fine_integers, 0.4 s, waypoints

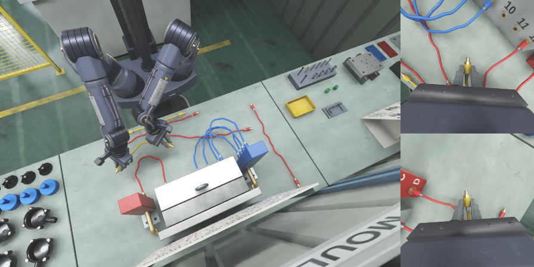R 484 -298 111, 18 -34 -92, -83 -55 4, 15. L 463 -60 111, 32 22 -92, 64 -77 3, 15. Base. Camera 819 -55 1019, -35 16 -92, 39 92 1
48384,-29805,11104,25423,-13516,4849,1519,46293,-5995,11094,-28025,-10260,-5784,1518,0,0,0

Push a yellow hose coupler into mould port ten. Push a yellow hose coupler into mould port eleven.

54030,-23729,11377,28672,-7578,5681,0,52460,-3500,9567,-29820,-5486,-6090,0,14,7,1
